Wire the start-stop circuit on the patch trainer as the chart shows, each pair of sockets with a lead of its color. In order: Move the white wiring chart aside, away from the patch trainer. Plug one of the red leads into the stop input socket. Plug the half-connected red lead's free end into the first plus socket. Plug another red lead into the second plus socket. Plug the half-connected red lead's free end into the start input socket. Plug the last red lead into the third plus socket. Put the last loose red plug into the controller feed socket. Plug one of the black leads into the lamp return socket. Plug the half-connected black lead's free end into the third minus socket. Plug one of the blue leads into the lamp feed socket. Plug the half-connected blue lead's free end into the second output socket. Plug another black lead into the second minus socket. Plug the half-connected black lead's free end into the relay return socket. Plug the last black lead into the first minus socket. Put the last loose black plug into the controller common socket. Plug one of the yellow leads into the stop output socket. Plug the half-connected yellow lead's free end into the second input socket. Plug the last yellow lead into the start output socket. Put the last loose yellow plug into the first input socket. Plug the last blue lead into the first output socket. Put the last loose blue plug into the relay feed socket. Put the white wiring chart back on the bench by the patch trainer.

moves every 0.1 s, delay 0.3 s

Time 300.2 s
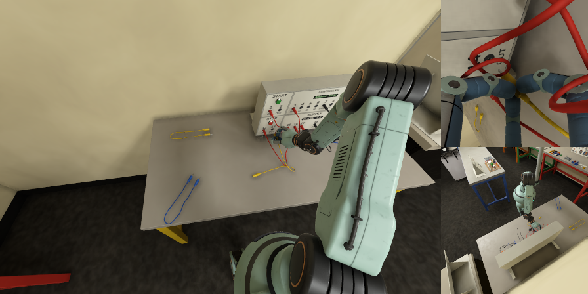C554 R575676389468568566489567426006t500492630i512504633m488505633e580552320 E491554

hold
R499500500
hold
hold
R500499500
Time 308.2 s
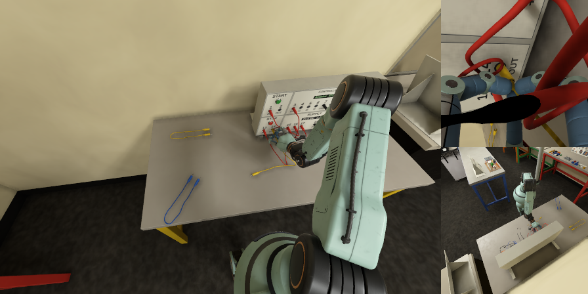C554 R574676393475546585478583449004t500488633i508504633m492504634e580563325 E491554

R499497512m508495496
R499497512t500504498i494495497m508494496
R500498511t500504498i493494496m509493496
R501500511t500504498i492493495m509492495
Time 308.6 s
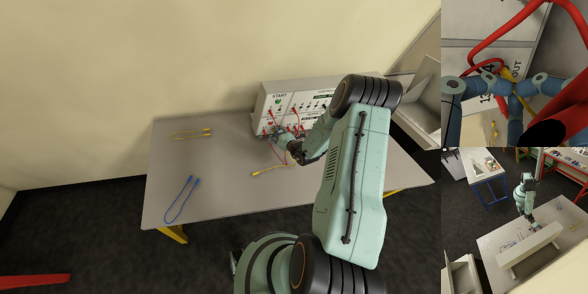C554 R574676395475546585478583449003t500490632i508506632m493506632e580562326 E491554

R499501510i491493495
R497502510501500500500t500504497i490492494m511491493
R497500510t500505497
R497498510i489492493m512490493
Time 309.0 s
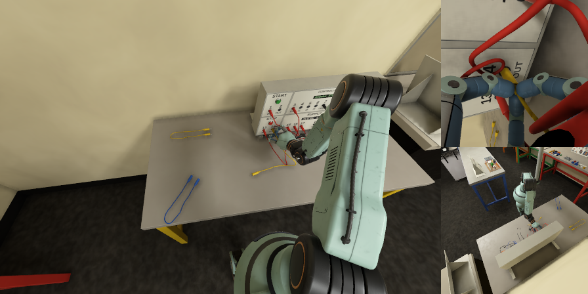C554 R574676396475546585478583449004t500491631i508507631m493507632e580562326 E491554

hold
R499500509t500507496i488491492m513490491
R500500508
R501499506i487490491m514489490
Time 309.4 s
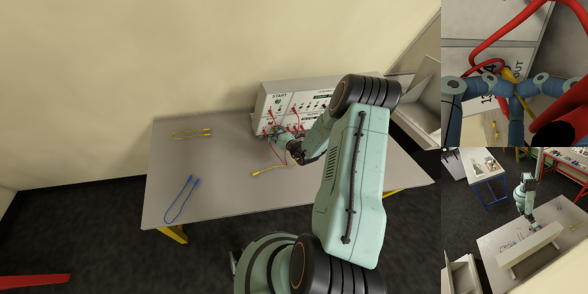C554 R574675396475546585477583449003t500491630i508507631m493507632e579562326 E491554

R500499505t500508495i486490490m515489489
hold
Rt500509494i485490488m516488487
hold
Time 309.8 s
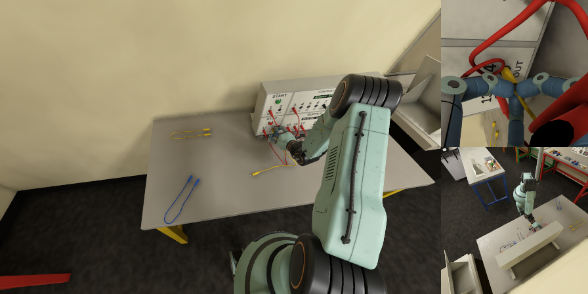C554 R574675395475546585477583449003t500491631i508506631m493507632e580562325 E491554

Ri484489488m517488487
R500500504t500505496i490492492m511491491
R501500502t500496500i500499498m499498498
R501499502t500490501i508504500m491503500
R500499502t500489503i510505501m489505501
R501498499t500492502i510505502m489505502
R501498495i505502502m495502501
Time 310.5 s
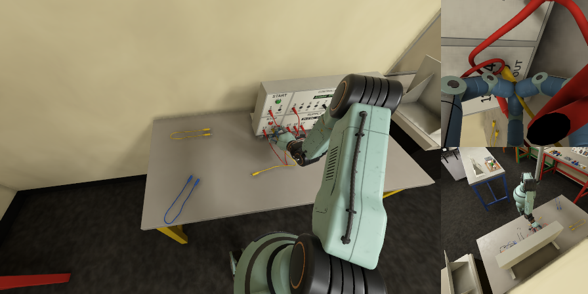C554 R574676394475545586477583449003t500491631i508505631m493506632e580562325 E491554

R502497493i501500501m499500500
R503495492
R504492490
R505489487m501500500
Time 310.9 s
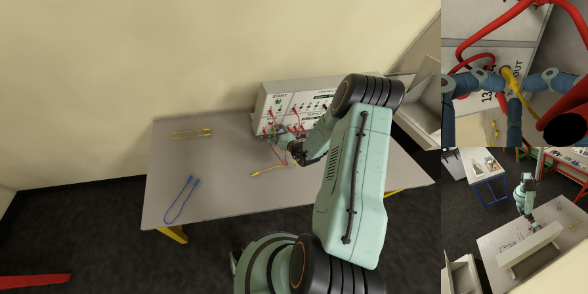C554 R574675394475545586478583449025t500480633i518510633m482510633e580562325 E491554

R506487481500499500500
R508485475500498499500
R510480465500497499500t500501500
R513474454500495498500
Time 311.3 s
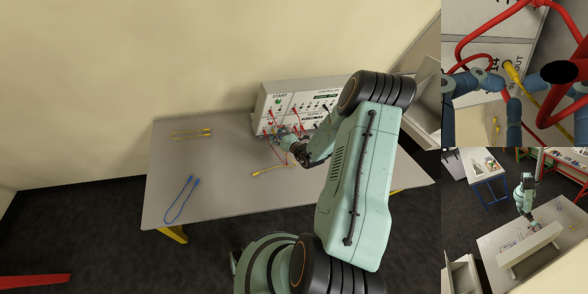C554 R576672389475545586477583449024t500480633i517510633m482510633e582558322 E491554

R514471449500488496500
R513471449501481494500
R510475455501474492500
R504480461500469490500
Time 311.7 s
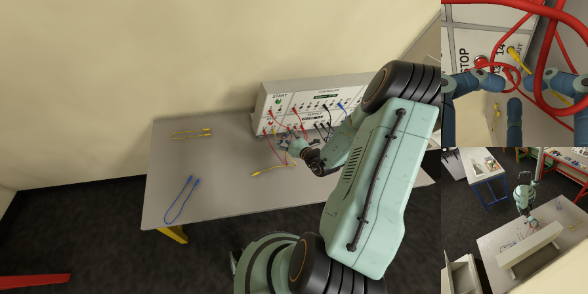C554 R580663374472546584481584448023t500480633i517510633m483510633e588548313 E491554

R495489468500465488500
R484498476501462487500
R475507489501461487500
R469514499500461487500
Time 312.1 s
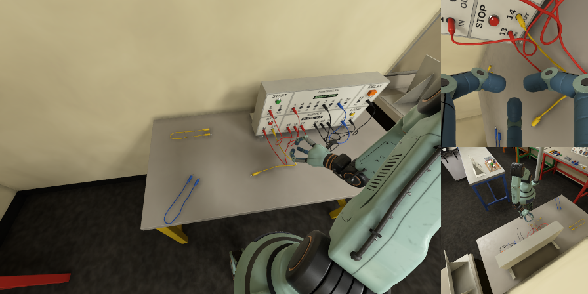C554 R583652354451549572510585448023t500481633i517510633m483510633e596537298 E491554

R466517504500461487500
R466517505501462487500
R466519505501462487500
R466521504501463487500
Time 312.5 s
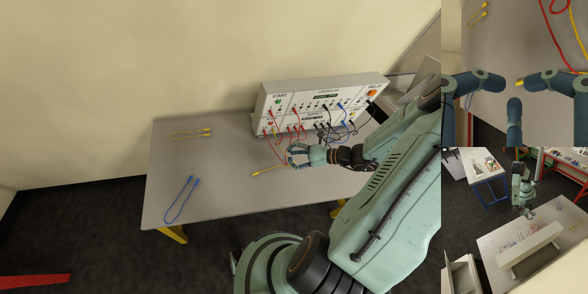C554 R573655347430560538550580467023t500481633i517510633m483510633e592536300 E491554

R469526502501466488500
R475529499501471490500
R482528498501478492500
R489522498501485494500
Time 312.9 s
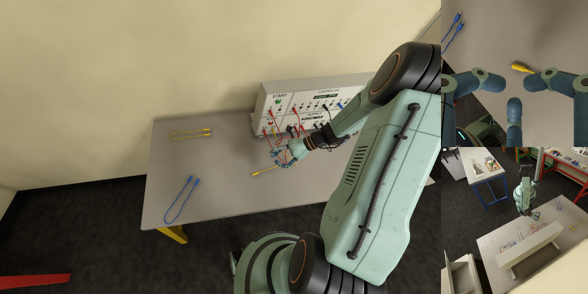C554 R558663348433574499574567504023t500481633i517510633m483510633e579541312 E491554

R495512498500492497500
hold
hold
R500500500
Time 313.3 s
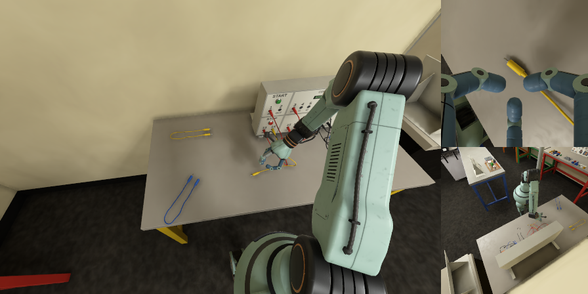C554 R551675347446581478575558531023t500481633i517510633m483510633e570548320 E491554

R499502499
R494509495
R489517492
R489520492
